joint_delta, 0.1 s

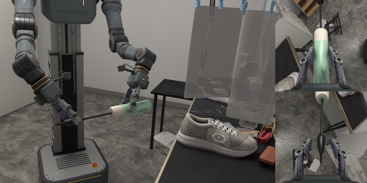R joints 48 3 32 40 -67 59, 690 -117 93, 28 56 -78, 89 16 43, 60. L joints 27 0 66 33 -70 -91, 649 102 98, 39 -51 -77, -92 -17 -35, 45. Torso joints 767. Camera 1476 -263 464, -85 42 -31, 42 90 6

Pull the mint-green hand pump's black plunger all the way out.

R483506541498480512500 L500500501501500500491
